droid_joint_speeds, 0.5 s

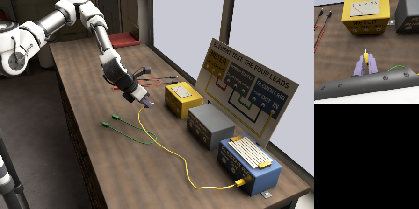R joints -32 107 107 133 -57 -78 66, 669 -160 77, 57 6 -82, 10 -99 0, 12. Torso joints 647. Base. Camera 221 -979 671, 43 72 -54, 85 -52 0

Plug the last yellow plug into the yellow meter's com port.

[-0.08, -0.08, 0.16, -0.29, 0.15, 0.46, 0.51, 1.00, 0.000, 0.000, 0.000, 0.000]
